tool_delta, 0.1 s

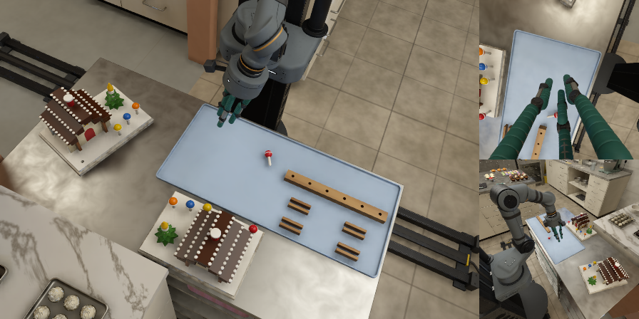R 33 879 670, -25 97 -2, -52 -11 85, 29. Base. Camera 1008, 7 85 52, 100 -8 0

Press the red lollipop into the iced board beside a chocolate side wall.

R482482497514491509500
